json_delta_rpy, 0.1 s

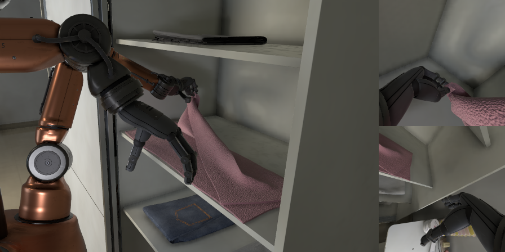R 447 -118 1163, 0 0 -100, 100 0 0, 81, tips 13 -10 103, 18 89 104, 3 90 105, -11 90 102. L 361 661 1130, 19 69 -69, -31 -63 -71, 0, tips 14 -37 103, 20 -48 106, 2 -47 105, -11 -41 102. Camera 567 -532 1373, -17 94 -30, 98 19 3

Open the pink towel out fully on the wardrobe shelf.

{"left": {"position": {"x": 10.4, "y": 16.0, "z": -8.8}, "rotation": {"roll": 0.2, "pitch": -0.1, "yaw": 0.5}}}
